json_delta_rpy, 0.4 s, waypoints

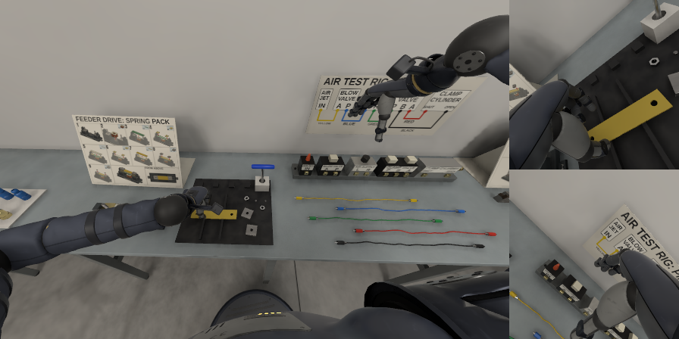R 468 -381 357, 0 0 -100, 100 0 0, 96, tips 15 -12 123, 21 106 124, 4 106 125, -13 107 122, -28 104 102. L 460 107 68, 4 -1 -100, -98 20 -4, 32, tips 15 -14 124, 15 -79 125, 6 -44 74, -10 -40 66, -21 -39 59. Base. Camera 128 -14 620, 65 -12 -75, -18 -98 0

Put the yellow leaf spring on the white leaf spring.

{"right": {"position": {"x": -0.3, "y": 0.3, "z": 0.3}, "thumb": {"thumb_x": 0.0, "thumb_y": 0.1, "thumb_z": 0.0}}, "left": {"position": {"x": -3.6, "y": -22.2, "z": -15.4}, "thumb": {"thumb_x": 0.2, "thumb_y": 0.6, "thumb_z": 0.0}, "index": {"index_x": 0.0, "index_y": -0.1, "index_z": 0.0}, "middle": {"middle_x": 0.6, "middle_y": 0.4, "middle_z": -0.2}, "ring": {"ring_x": 0.0, "ring_y": 0.0, "ring_z": -0.2}, "little": {"little_x": 0.3, "little_y": -0.1, "little_z": -0.5}}}
